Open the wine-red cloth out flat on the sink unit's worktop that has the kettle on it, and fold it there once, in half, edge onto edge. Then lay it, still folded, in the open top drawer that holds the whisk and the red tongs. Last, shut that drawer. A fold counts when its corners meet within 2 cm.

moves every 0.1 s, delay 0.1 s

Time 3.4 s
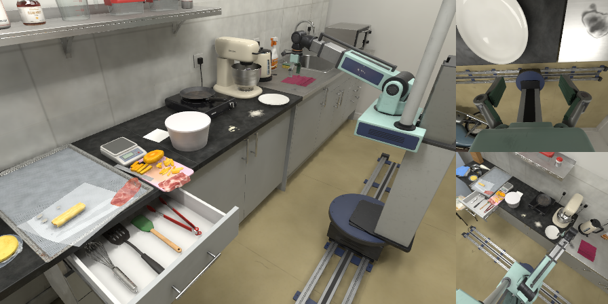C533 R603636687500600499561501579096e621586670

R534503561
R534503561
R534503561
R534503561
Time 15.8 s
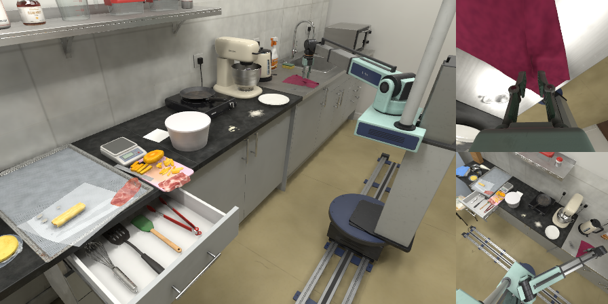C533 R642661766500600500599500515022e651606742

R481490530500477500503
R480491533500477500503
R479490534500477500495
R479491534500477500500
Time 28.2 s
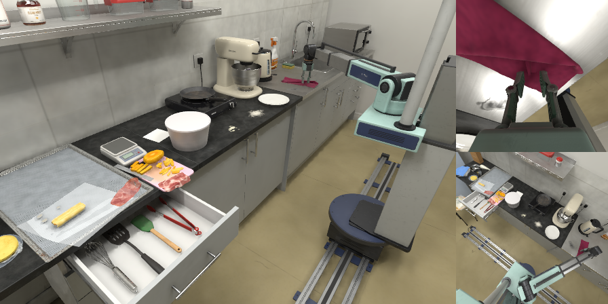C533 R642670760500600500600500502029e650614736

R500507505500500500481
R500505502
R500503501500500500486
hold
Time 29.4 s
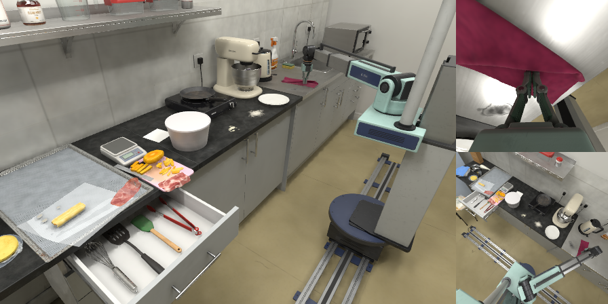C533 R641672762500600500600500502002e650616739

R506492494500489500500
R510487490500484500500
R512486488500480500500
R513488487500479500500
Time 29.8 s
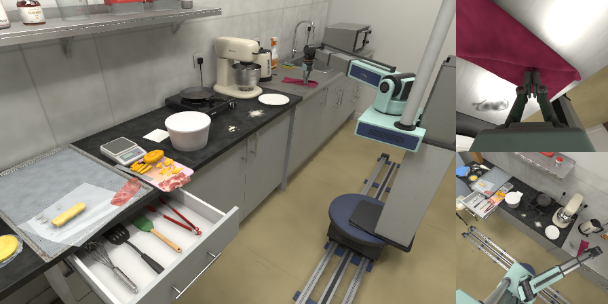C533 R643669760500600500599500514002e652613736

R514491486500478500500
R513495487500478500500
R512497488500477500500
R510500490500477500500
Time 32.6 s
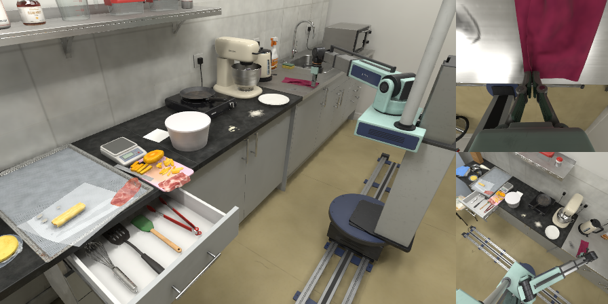C533 R653671745500600500557500582003e661615721

R499500498
R497500495
R495500493
R493500490
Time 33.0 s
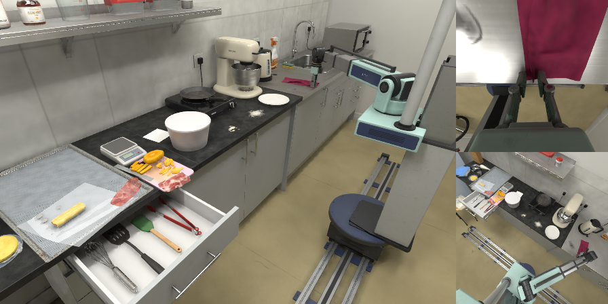C533 R653671744500600500557500582022e661615720

R493501490
R494504492
R496507495
hold
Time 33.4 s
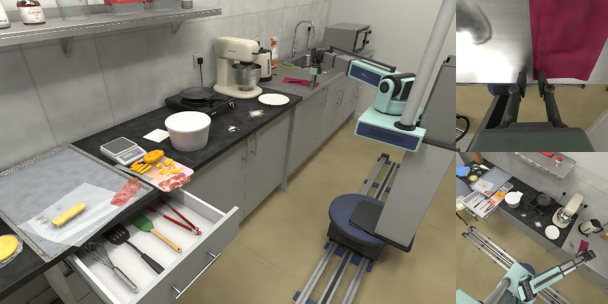C533 R650671740500600501557500582022e659615717

hold
R500496499
R500487500
R503477504500501500500
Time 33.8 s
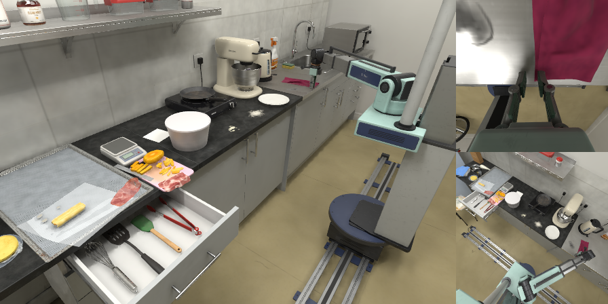C533 R650672740500600501557500582022e659616716

R507470508500503500504
R513473515500509500500
R516479519500514500500
R519486522499517500500
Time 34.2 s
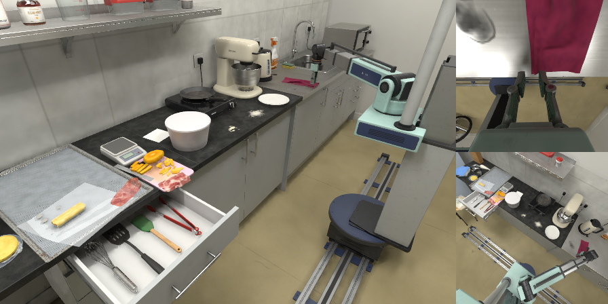C533 R652664742500600501560499580026e660609718

R518490522500517500500
R515493518500514500500
R511496513500509500500
R506498507500505500503
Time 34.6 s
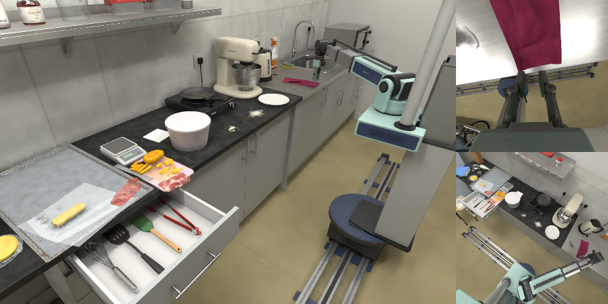C533 R658660750500600500575500566026e666605726

R504499504500503500503
R501499502500502500503
R500499501500501500495
hold
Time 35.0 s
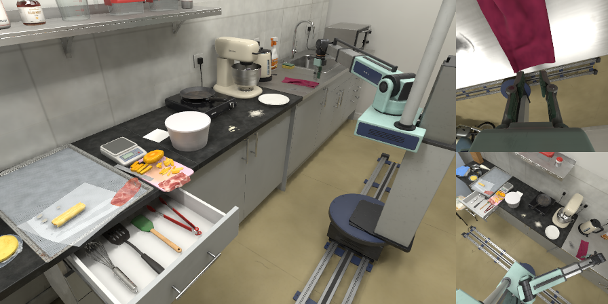C533 R659659751500600500577500563029e667605727

R500500500
hold
hold
hold
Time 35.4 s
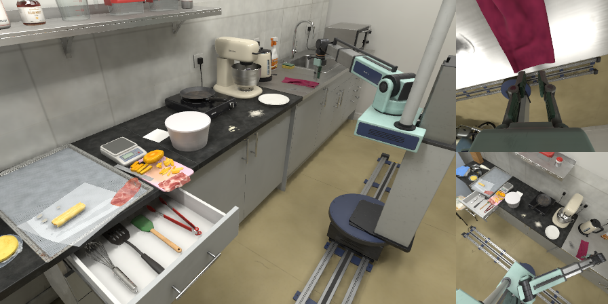C533 R659659751500600500578500563024e666604727

hold
R498502502500503500500
R495505504500506500500
R491509507500512500500
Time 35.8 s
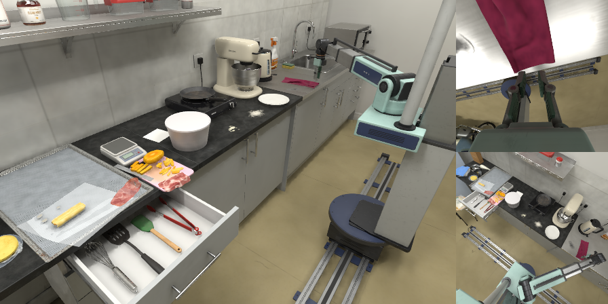C533 R659659751500600500578500563024e666605727

R488512510500516500500
R486513512500520500500
R485514513500522500500
R487513511500521500500
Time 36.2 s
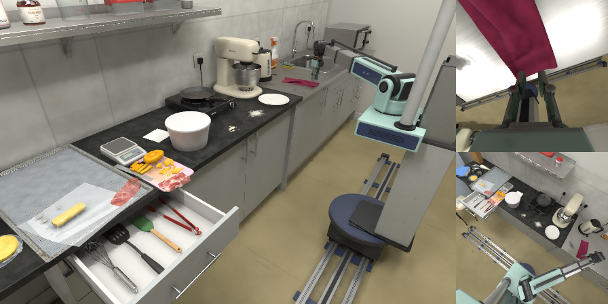C533 R656663754500600500587500549024e663608730

R489513508500519500500
R492513506500513500500
R493515506
R495517504500503500500
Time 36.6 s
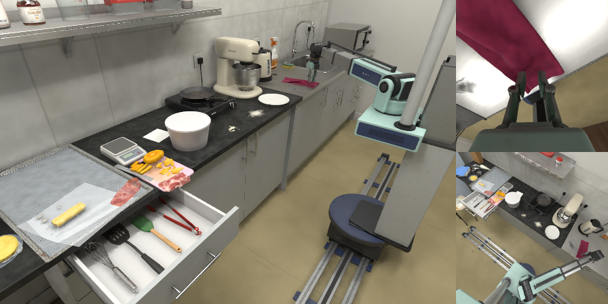C533 R652667757500600500596500529024e659611734

R498518502
R501513500
R503507498
R506503496
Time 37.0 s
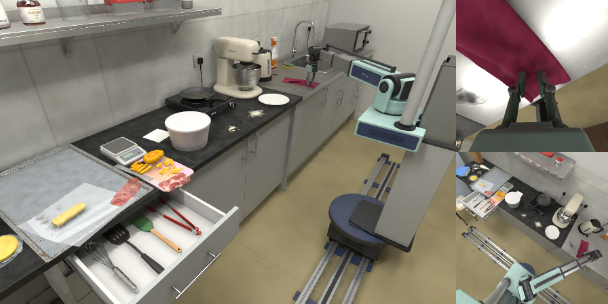C533 R651673758500600500597500526024e658616735

R508503495
R509503495
R507503496
hold
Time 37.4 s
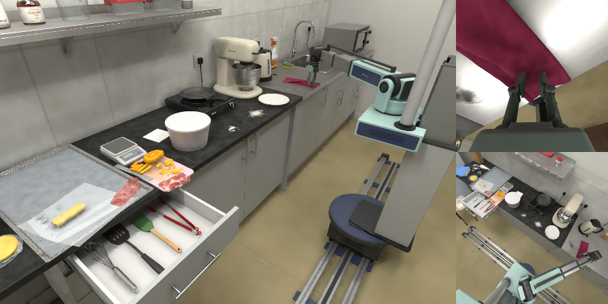C533 R653673757500600500597500526024e660616733

hold
hold
hold
R502503498
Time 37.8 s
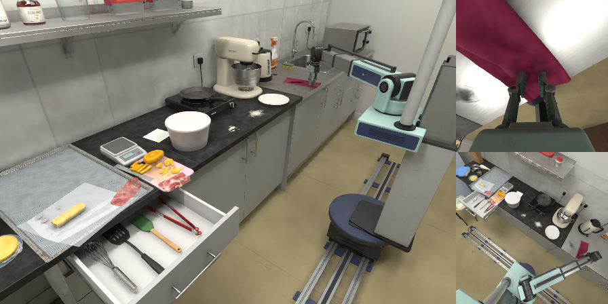C533 R653673757500600500597500526023e661616733

R505503497
R509503494
R513503492
R515503490
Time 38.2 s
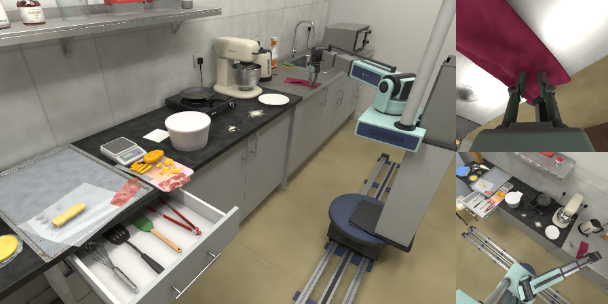C533 R655673756500600500597500526023e662616732

R516503490
R513503492
R509502494
R505498497499503501500
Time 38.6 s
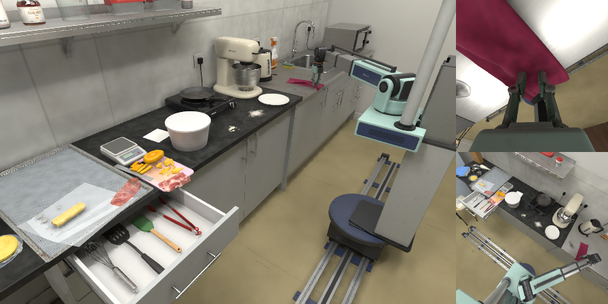C533 R660673753500600500597500526023e667616728

R503494498499506503504
R504487497499510507500
R506482494499513510508
R508484492500515514500
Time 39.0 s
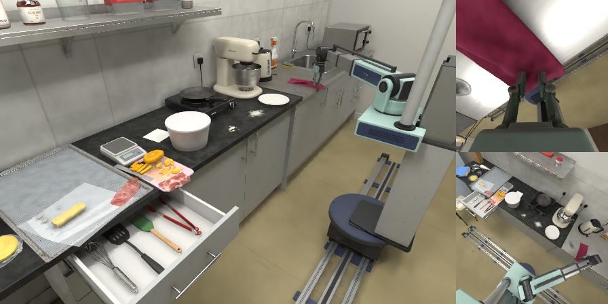C533 R661671752497600500598503521025e669615728

R509490492501516516506
R510495492502515518500
R511496492503515519507
R512497491503515520500
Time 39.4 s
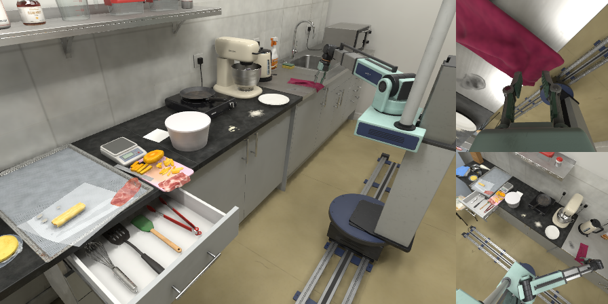C533 R664667749477597503597523501041e684613722

R513497490504515520506
R514498489503515519500
R515498489503514519506
R514498490503514519500
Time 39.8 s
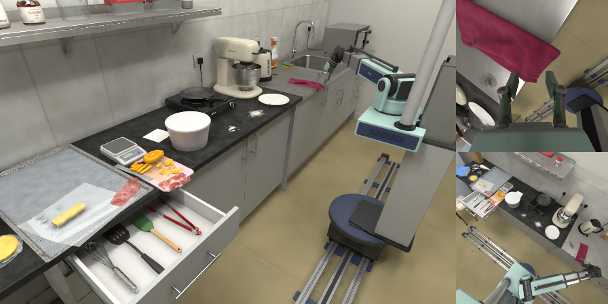C533 R668666746459591511590542488051e694615715

R513499491504515519506
R511500492504515519500
R510502492504515519500
R510507493505514519500
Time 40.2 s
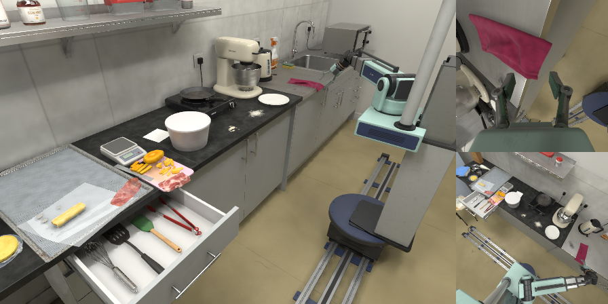C533 R672665743443579522575561476064e705620705

R509512493507512519500
R506518495509511518500
R502521497509510516504
R500518499507508513500
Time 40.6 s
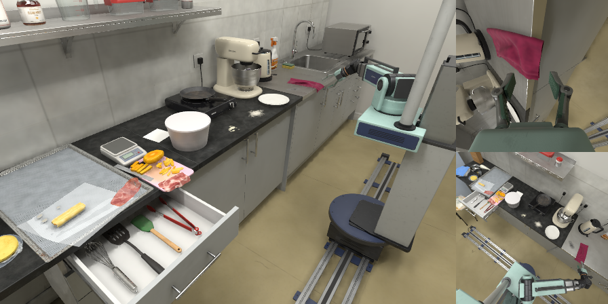C533 R675669741432563537556578471064e713630695

R500514499505506509500
R501508500503504505497
R500505500
R500502500501501501500
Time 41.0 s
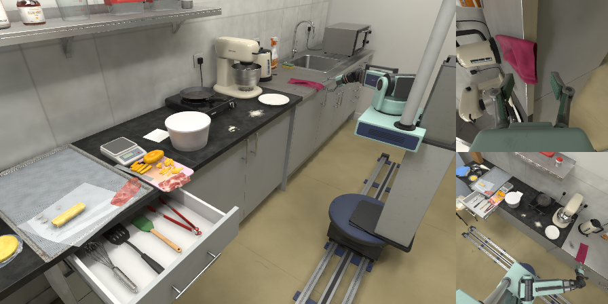C533 R675674741428551547543586472068e715640689

hold
hold
R500500500
hold
